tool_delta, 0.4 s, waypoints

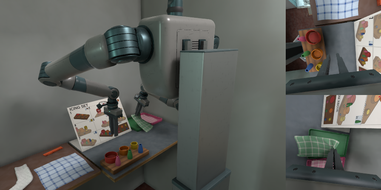R -60 555 1456, -30 92 24, -64 -39 66, 3. L -187 530 1062, 0 100 0, -71 0 71, 26. Base. Camera 658, 0 26 97, 100 2 0

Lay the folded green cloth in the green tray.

R502539577506508501497 L500500500 B500500500
